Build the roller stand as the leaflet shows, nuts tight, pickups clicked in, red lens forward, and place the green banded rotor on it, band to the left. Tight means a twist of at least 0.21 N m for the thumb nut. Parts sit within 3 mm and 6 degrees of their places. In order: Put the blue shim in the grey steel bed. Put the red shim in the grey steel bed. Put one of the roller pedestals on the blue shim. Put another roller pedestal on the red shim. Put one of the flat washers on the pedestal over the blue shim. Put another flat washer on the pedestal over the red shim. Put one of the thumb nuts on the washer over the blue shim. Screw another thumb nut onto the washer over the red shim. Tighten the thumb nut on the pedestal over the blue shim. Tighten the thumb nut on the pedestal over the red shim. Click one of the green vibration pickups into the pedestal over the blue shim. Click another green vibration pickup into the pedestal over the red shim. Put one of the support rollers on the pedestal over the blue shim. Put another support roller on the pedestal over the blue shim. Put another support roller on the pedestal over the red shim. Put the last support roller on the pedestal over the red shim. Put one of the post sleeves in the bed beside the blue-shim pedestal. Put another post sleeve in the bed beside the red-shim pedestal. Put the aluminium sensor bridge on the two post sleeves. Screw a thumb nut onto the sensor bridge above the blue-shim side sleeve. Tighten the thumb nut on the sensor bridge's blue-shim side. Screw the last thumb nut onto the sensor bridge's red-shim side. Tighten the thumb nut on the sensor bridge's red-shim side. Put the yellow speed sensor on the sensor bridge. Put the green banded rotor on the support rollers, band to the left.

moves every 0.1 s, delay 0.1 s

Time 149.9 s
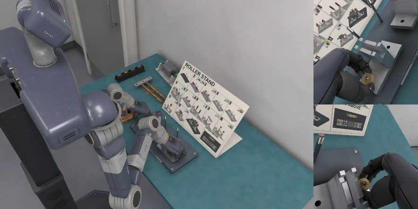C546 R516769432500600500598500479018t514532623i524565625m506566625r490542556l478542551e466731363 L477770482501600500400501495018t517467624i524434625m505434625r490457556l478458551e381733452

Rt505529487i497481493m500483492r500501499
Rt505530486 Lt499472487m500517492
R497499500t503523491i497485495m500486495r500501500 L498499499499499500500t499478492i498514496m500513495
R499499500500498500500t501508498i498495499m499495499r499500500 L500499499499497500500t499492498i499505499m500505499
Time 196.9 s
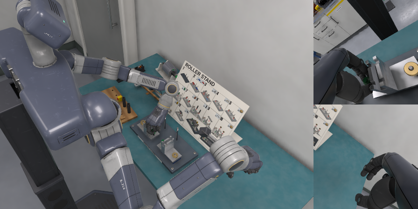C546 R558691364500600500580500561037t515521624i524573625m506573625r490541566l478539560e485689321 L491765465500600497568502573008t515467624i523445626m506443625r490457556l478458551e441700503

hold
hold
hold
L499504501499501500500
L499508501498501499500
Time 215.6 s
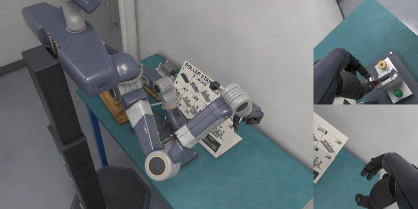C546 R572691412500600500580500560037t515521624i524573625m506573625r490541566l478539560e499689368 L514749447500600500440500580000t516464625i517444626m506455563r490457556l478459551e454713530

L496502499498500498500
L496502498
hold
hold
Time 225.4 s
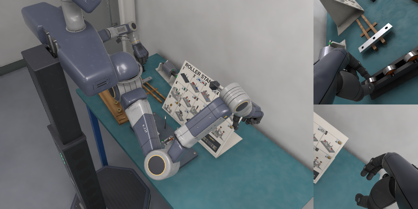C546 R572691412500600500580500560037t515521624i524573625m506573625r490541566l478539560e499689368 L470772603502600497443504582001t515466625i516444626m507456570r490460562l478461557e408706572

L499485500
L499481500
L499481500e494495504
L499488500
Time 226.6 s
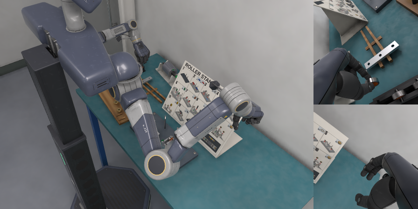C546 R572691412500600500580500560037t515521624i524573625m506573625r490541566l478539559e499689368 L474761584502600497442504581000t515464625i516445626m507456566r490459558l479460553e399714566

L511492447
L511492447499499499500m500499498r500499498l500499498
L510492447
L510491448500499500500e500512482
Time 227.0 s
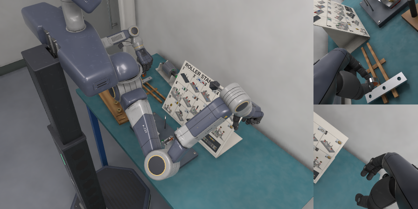C546 R572691412500600500580500560037t515521624i524573625m506573625r490541566l478539560e499689368 L479758561503600496441505581000t515465625i516445626m507455563r490458556l478458551e397721555

L511491448e502510484
L511492448e504510484
L510492447499499500500e505510484
L510491448
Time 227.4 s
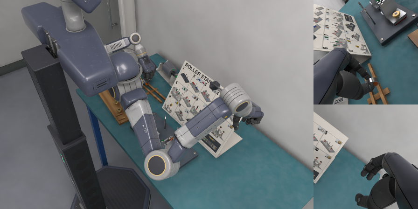C546 R572691412500600500580500560037t515521624i524573625m506573625r490541566l478539560e499689368 L484754538502600497440504580000t515465625i516445626m507455563r490457556l478458551e398726548

L510491448
L510492448500499499500
L510492448
L511492447
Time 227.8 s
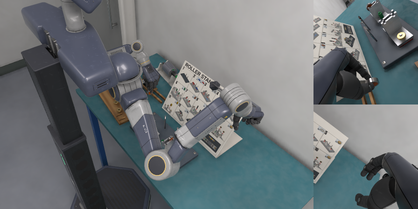C546 R572691412500600500580500560037t515521624i524573625m506573625r490541566l478539560e499689368 L488751518502600497439504579000t515465625i516445626m507455563r490457556l478458551e403729543

L511491448500499500500
L510491448
L510491448499499499500e528495504
L510492448499499499500
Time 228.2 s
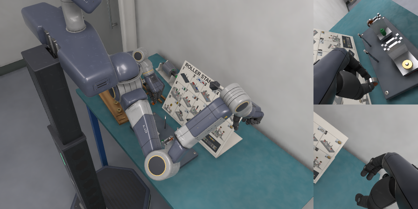C546 R572691412500600500580500560037t515521624i524573625m506573625r490541566l478539559e499689368 L493748495502600497438504578000t515465625i516445626m507455563r490457556l478458551e414727544

L510492449
L511492449
L511491448500499499500
L511491448500498499500
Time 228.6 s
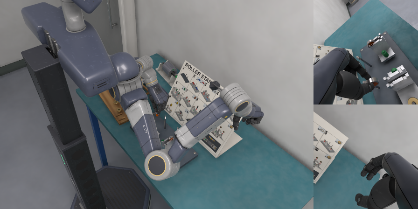C546 R572691412500600500580500560037t515521624i524573625m506573625r490541566l478539560e499689368 L499744469502600497437504578000t515465625i516445626m507455563r490457556l478458551e431723542

L511491448
L510492449
L510495452499499499500
L509499457e529486476
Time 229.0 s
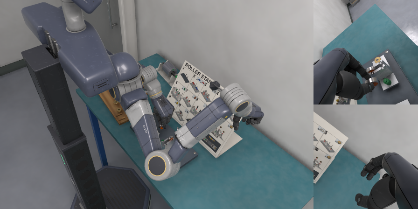C546 R572691412500600500580500560037t515521624i524573625m506573625r490541566l478539559e499689368 L503741447502600497436504577000t515465625i516445626m507455563r490457556l478458551e448717532

L505508474
L502515491
L500512501
L499504502
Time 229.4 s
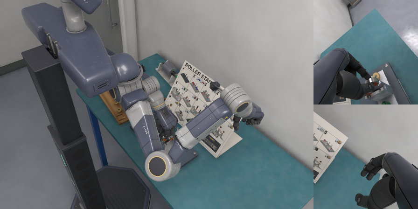C546 R572691412500600500580500560037t515521624i524573625m506573625r490541566l478539559e499689368 L505745439503600497436504577000t515465625i516445626m507455563r490457556l478458551e451717528

hold
hold
L499501499504500503500
L498502497508500506500
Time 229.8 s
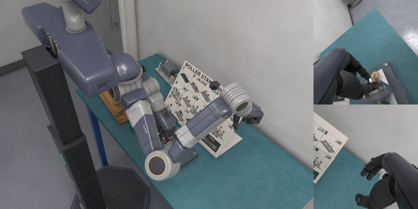C546 R572691412500600500580500560037t515521624i524573625m506573625r490541566l478539560e499689368 L505746439501600499436502577000t515465625i516445626m507455563r490457556l478458551e452716527

L498502495511500508500
L499503495512499509500
L500504496510500508500
L500503497507500506500
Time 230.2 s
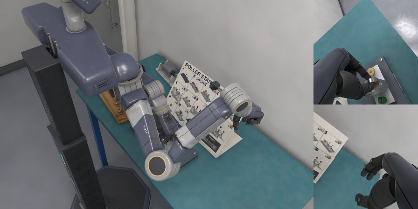C546 R572691412500600500580500560037t515521624i524573625m506573625r490541566l478539560e499689368 L505747438490599513436484575000t515465625i516445626m507455563r490457556l478458551e461709519

L500501497504500503500
L501500498
L501500498
L500500498499500499500
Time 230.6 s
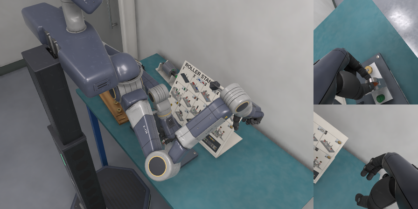C546 R572691412500600500580500560037t515521624i524573625m506573625r490541566l478539560e499689368 L505748437486597518437477574000t515465625i516445626m507455563r490457556l478458551e463707516

L498500501495500496500
L495501505491500493500
L493501507489500491500
L493501507488500490500
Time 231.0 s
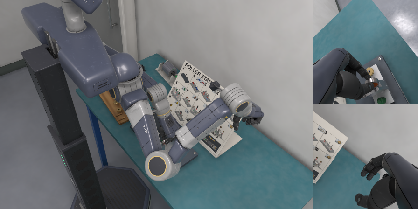C546 R572691412500600500580500560037t515521624i524573625m506573625r490541566l478539559e499689368 L505749438493599509436488576000t515465625i516445626m507455563r490457556l478458551e456713523

L495502505491500493500
L498502503495500496500
L500502502498500498500
L501502502
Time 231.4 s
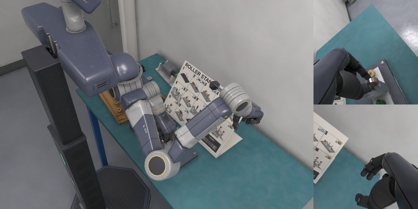C546 R572691412500600500580500560037t515521624i524573625m506573625r490541566l478539559e499689368 L504750439502600498436503576000t515465625i516445626m507455563r490457556l478458551e450718527

hold
hold
hold
hold
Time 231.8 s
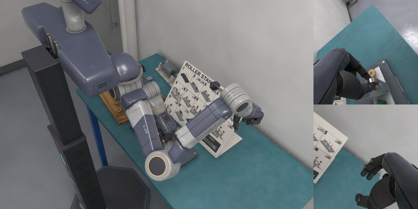C546 R572691412500600500580500560037t515521624i524573625m506573625r490541566l478539560e499689368 L505750439502600498436503576000t515465625i516445626m507455563r490457556l478458551e449718527

hold
L498499500
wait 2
L499501502e502497502
L500503502t503486495i502513495
L500505502
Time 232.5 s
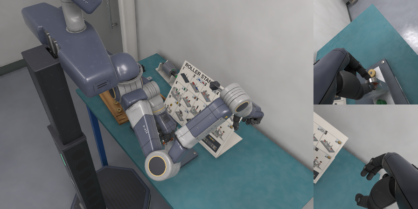C546 R572691412500600500580500560037t515521624i524573625m506573625r490541566l478539559e499689368 L505751440502600498436503576000t515465625i516445626m507455563r490457556l478458551e450717528

L499506501
L499504501
hold
hold
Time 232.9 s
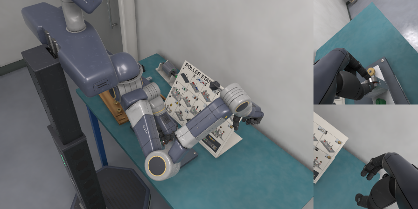C546 R572691412500600500580500560037t515521624i524573625m506573625r490541566l478539559e499689368 L505753440502600498436503576000t515464625i516445626m507455563r490457556l478458551e449718528

hold
Lt501493498i501507498
Lt500501500i500501500
Lt500501500i500499500
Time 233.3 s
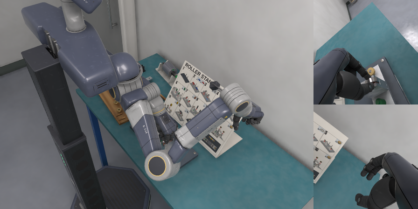C546 R572691412500600500580500560037t515521624i524573625m506573625r490541566l478539560e499689368 L505753440502600498436503576002t515466625i516444627m507455563r490457556l478458551e449718528

Lt500502500i500497500
Lt500503500i499496500
Lt500507499i499491499m500500502r500501502l500501501
Lm500503504r500502506l501503503
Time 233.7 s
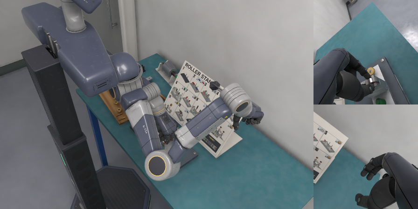C546 R572691412500600500580500560037t515521624i524573625m506573625r490541566l478539560e499689368 L505753440502600498436503576007t515469625i515439626m507455563r490458556l478458551e449718528

Lt500503500m500501505r500501505l500501504
Li500498500m500502505r500501503l500501503
Lt500499500m499500507r500500502l501501505
L498495500i500501500r500500502
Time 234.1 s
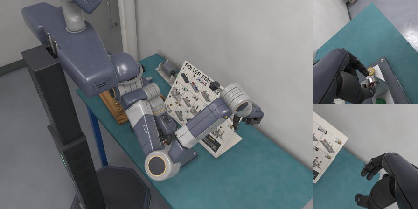C546 R572691412500600500580500560037t515521624i524573625m506573625r490541566l478539560e499689368 L505753440502600498436503576012t515473625i515434626m506458570r490460561l478461556e449718528

L498486500m500499504r500500502l501500504
L496482507r500500502
L491484521r500500502
L486490535r500500502
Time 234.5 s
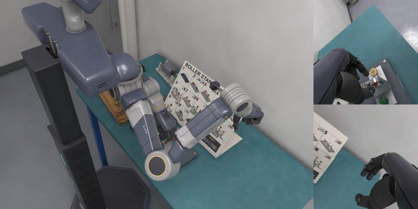C546 R572691412500600500580500560037t515521624i524573625m506573625r490541566l478539560e499689368 L504747444502600498436503576011t515472624i515435626m507457574r490459564l479461560e448718530

L482498545500501500500
L479503549e460515524
L479504550
L479505550500501501500
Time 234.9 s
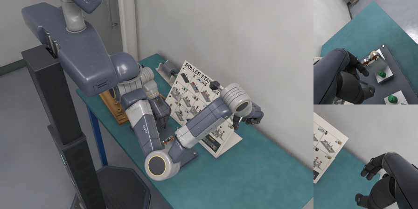C546 R572691412500600500580500560037t515521624i524573625m506573625r490541566l478539559e499689368 L496747465502600497436504577011t515472624i515435625m507457574r490459566l479461560e430725540

L479505549
L479505549501501501500e453510500
L479505550501502500500e456507496
L479505551e460505493
